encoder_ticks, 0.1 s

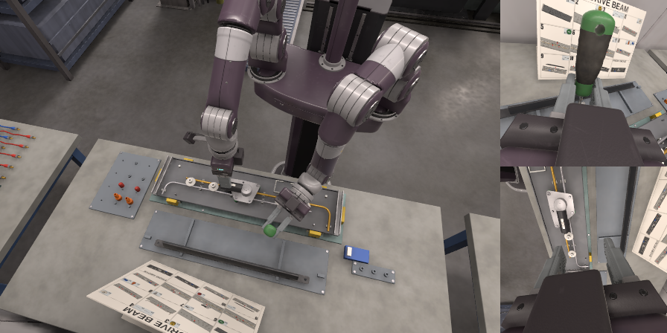R joints -9 15 28 87 -1 50 -98, 459 -130 324, -1 -1 -100, 96 30 -1, 60. L joints -19 32 57 92 0 -72 10, 524 31 213, 90 -30 -31, -26 -95 16, 26. Torso joints 887. Base. Camera 768 104 1015, -44 -23 -87, -43 90 -2
1947,2216,2371,3041,2038,2616,936,60,1832,2416,2692,3090,2053,1225,2160,26,887,0,0,2048

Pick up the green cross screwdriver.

1896,2277,2341,2970,2043,2651,727,60,1773,2464,2718,3037,2047,1125,2102,0,887,0,0,2048
